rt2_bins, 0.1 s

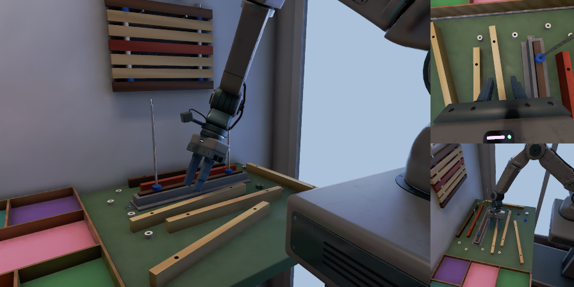R 522 205 67, -6 47 -88, 99 14 0, 38. Base. Camera -103 461 315, 87 -45 -21, -46 -89 -1

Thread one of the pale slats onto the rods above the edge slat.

0 124 142 128 125 129 131 167 128 128 128
